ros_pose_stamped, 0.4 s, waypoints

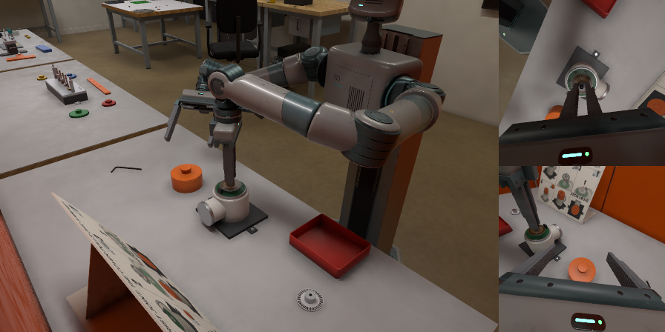R 681 -81 158, 60 58 -55, 69 -72 0, 128. L 649 123 133, 0 0 -100, 62 78 0, 16. Base. Camera 1019 852 665, -43 -73 -52, -86 51 0
right_pose: {position: {x: 0.6805, y: -0.0811, z: 0.1581}, orientation: {x: -0.817, y: -0.329, z: -0.439, w: 0.177}}
right_gripper: {position: 0.1277}
left_pose: {position: {x: 0.6491, y: 0.1229, z: 0.1327}, orientation: {x: -0.331, y: -0.944, z: 0.002, w: 0.001}}
left_gripper: {position: 0.0163}
base: {forward: 0.0000, left: 0.0000, turn_left: 0.000}

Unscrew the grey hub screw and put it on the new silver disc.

right_pose: {position: {x: 0.6804, y: -0.0813, z: 0.1579}, orientation: {x: -0.817, y: -0.329, z: -0.439, w: 0.177}}
left_pose: {position: {x: 0.6487, y: 0.1230, z: 0.1325}, orientation: {x: -0.413, y: -0.911, z: -0.001, w: 0.002}}
